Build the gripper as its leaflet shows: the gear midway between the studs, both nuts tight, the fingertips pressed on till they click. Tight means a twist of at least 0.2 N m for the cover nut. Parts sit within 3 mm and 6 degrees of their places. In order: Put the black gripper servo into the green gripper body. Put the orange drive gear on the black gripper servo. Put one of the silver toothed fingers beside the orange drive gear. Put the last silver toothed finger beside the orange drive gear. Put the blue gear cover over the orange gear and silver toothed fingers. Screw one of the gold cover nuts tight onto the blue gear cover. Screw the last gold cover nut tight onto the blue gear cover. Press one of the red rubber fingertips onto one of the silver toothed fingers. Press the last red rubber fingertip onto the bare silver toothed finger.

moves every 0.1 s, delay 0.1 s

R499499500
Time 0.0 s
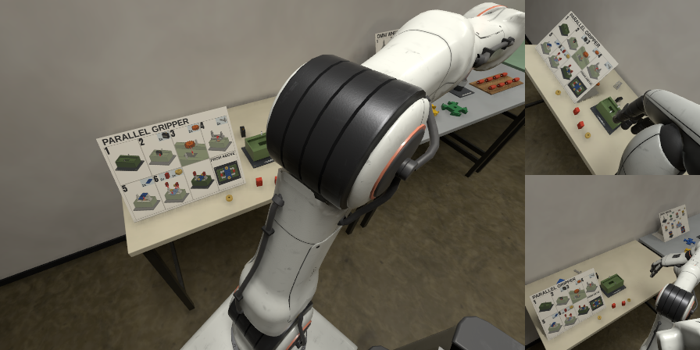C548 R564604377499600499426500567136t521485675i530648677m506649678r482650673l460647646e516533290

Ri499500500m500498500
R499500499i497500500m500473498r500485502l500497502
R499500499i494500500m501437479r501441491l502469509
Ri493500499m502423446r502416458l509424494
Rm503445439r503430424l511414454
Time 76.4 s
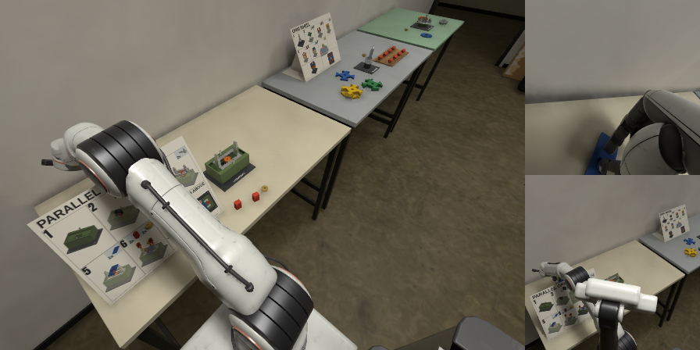C548 R366681411500600503503497600000t522551676i523582678m509562598r486557587l470557578e445570321

R503472500m500500496r500501496l500501497
R512467504500499500500m500500496r500501496l500501497
R523464509500497500500m500500496r500501496l500501497
R539471516500495500500m500500496r499501497l500501497
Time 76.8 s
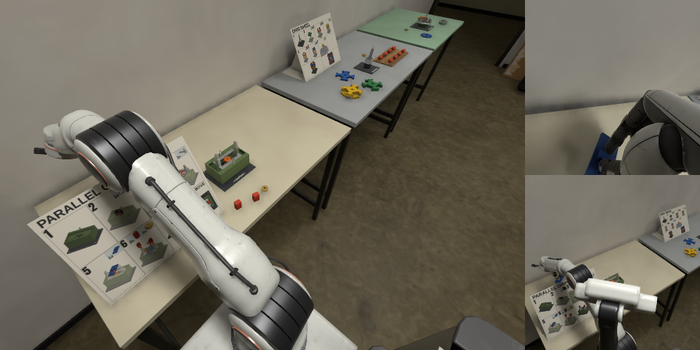C548 R371667413500600503501497600000t521551676i522582678m509562593r486558582l469558574e451562319

R553482520499493500500
R561489523499492500500m500502498r499502499l500501499
R561489523500492500500
R560490523500493500500
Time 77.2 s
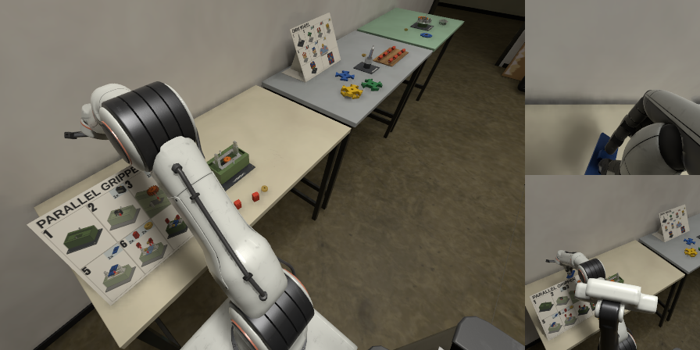C548 R394661422499600503489497599001t521551676i522582678m510564590r486560580l469560572e466551319

R560490523500493500500
R560490523500492500500
R559490522500492499500
R557490522500493499500
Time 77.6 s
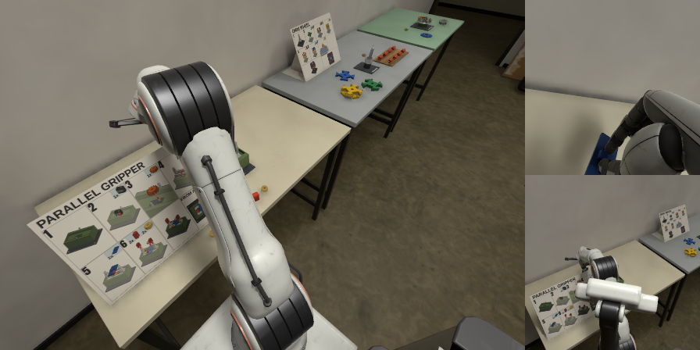C548 R420657431499600503478497597001t521551676i522582678m510564589r485560580l469560572e479545319

R553491520500494500500
R550492517500494500500
R547493514500493499500
R543493511500492499500
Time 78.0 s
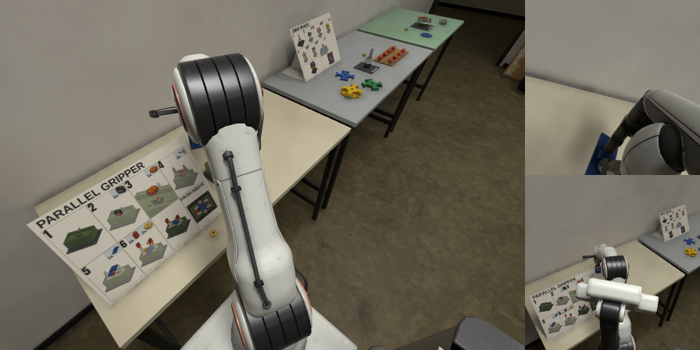C548 R439655438499600502469497595001t521551676i522582678m510564589r485560580l469560572e486544320

R536496502500490500500
R528499492500488500500
R524501486500488500500
R523500486500487500500
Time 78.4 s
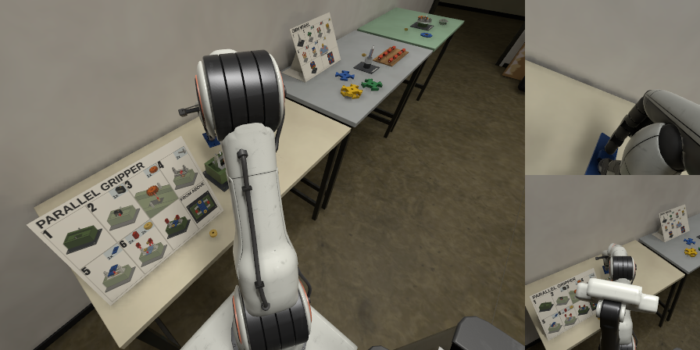C548 R454654437499600502453497588001t521551676i522582678m510564589r485560580l469560572e495542319

R524502482499485499500
R523504476499483499500
R521506473499482500500
R517510478499485500500
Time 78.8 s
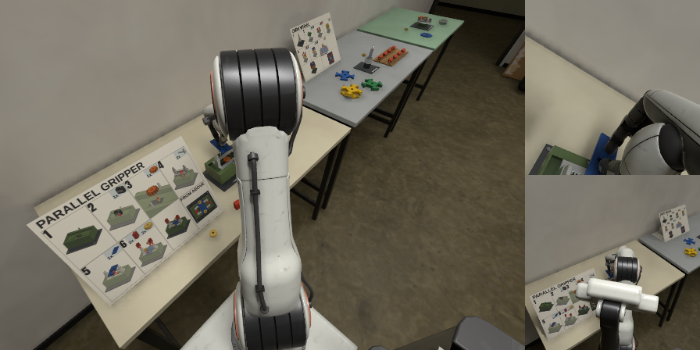C548 R464655428499600502433498574001t521551676i523582678m510564589r485560580l469560572e500540317

R512512485499489500500
R506509492
hold
hold
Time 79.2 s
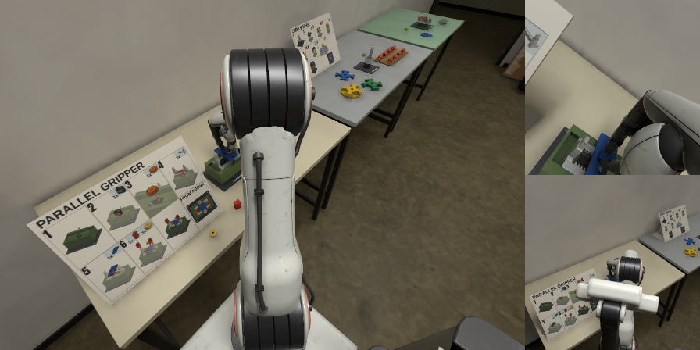C548 R467659424499600502426498567001t521551676i523582678m510564589r485560580l469560572e501540317

hold
hold
hold
R499500498
R499500497500499500500
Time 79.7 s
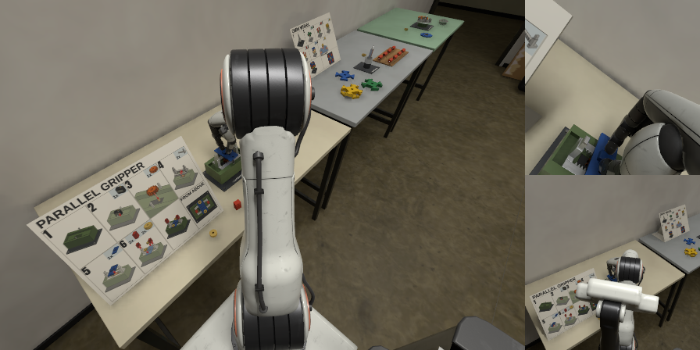C548 R466659424499600501426498568001t521551676i523582678m510564589r485560580l469560572e501540317

hold
hold
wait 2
R501500499501501501500
R501502499501502501500
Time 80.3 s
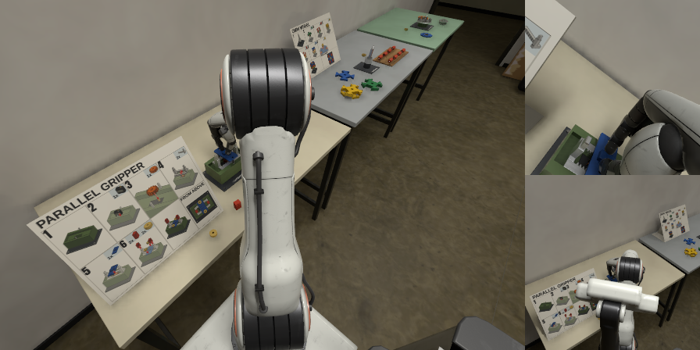C548 R466659424498600501426498567001t521551676i523582678m510564589r485560580l469560572e501540317

R501502499501502501500
R501502499501501501500
R501503499
R500504499
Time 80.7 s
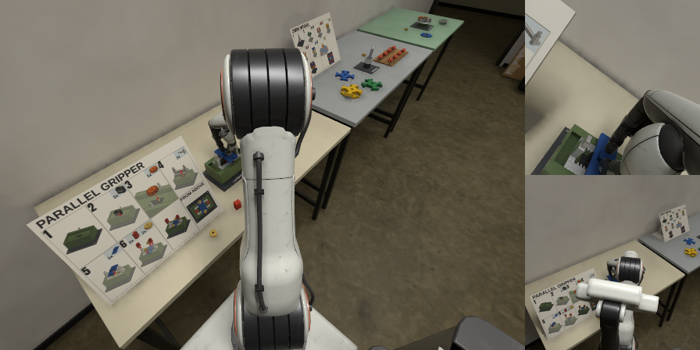C548 R467661424497600503427496568001t521551676i523582678m510564589r485560580l469560572e501540317

R500504499t503520493r500501499
R500503499
hold
hold
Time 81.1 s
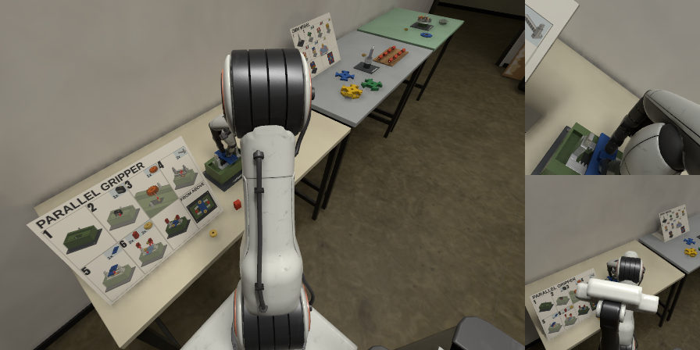C548 R467663424497600502427496569001t522551676i523582678m510564589r486561579l469560572e501541318

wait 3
R500501499
R500503499
R500504499
R500503499
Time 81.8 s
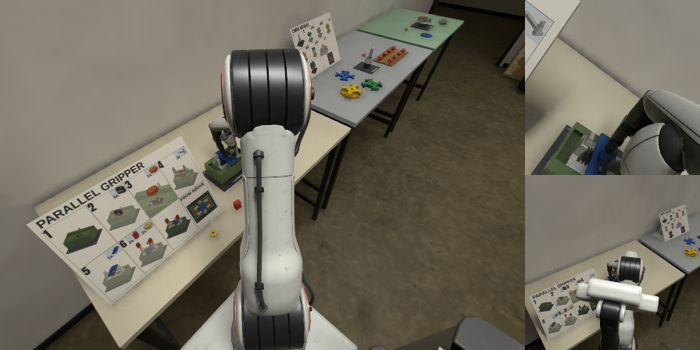C548 R467664424497600502427496568001t522551676i523582678m510564589r486561579l469560572e501541319

R501503499
R501504499
R500504499501501500500
R500503499
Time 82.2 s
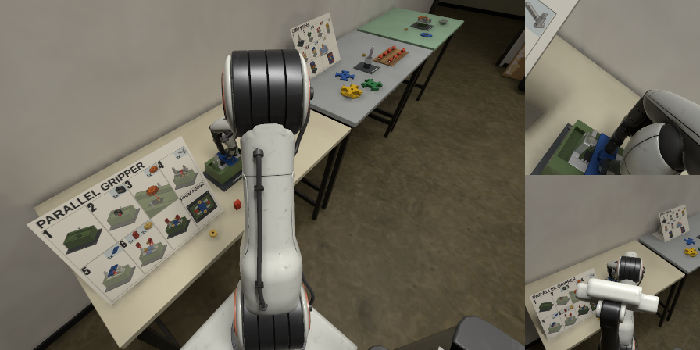C548 R467666424497600503427496569001t522551676i523582678m510564589r486561579l469560572e501542320

R500501499
hold
hold
R500499499
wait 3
Rt502512496i502488496
Rt500502499i500498499
Rt500499500i500501500
Rt500499500i500501500
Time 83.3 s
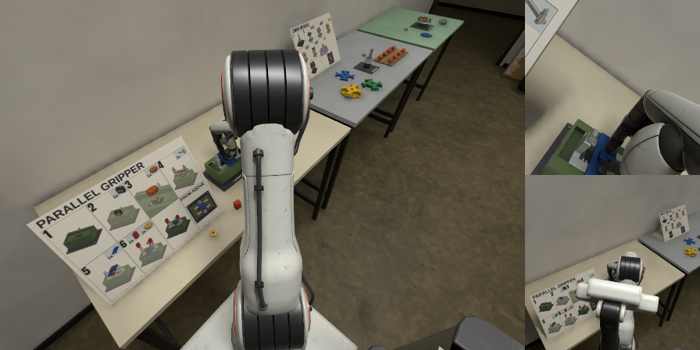C548 R467666424497600503428496569003t521549676i522583678m510564590r486561579l469560572e501541320

Rt500498500i500502500
Rt500498500i499502500
Rt500496500i499504500
Rm500500501r500500501l500500501
Rm500500503r500499502l500499502
Rr500499502
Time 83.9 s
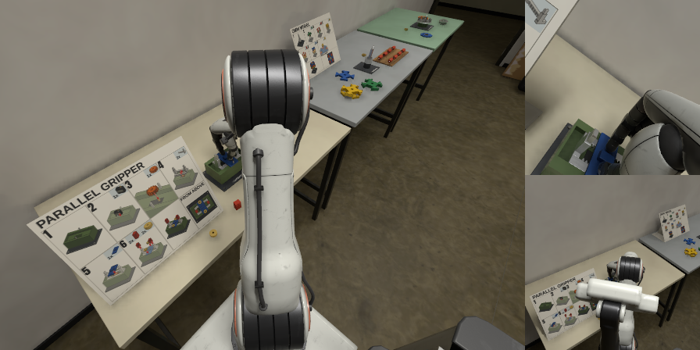C548 R467666424497600503428496569009t521546676i522587678m510564590r486560580l468560573e501541320

R501496499m500499502r500499502
R501488499
R503480497m499500503r500499503l501498503
R509477493m499501505l501499504
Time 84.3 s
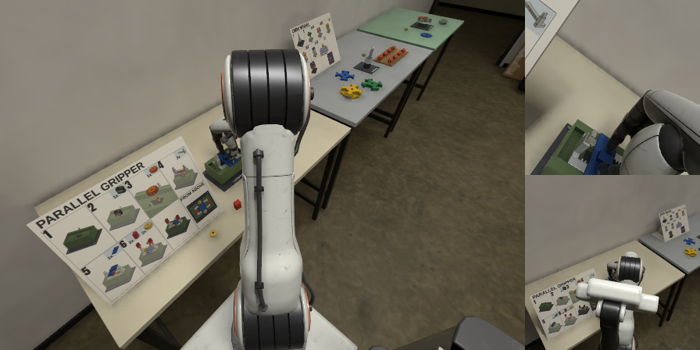C548 R467663424497600503428495569010t521545676i522588678m510563593r486559582l468559574e501540317

R517480488500501500500m499499509r500496505l501498507
R526487483499502500500r500497505
R534493477499502500500m500500503r500498505l501499505
R543501472499503500500m500500503l501499503
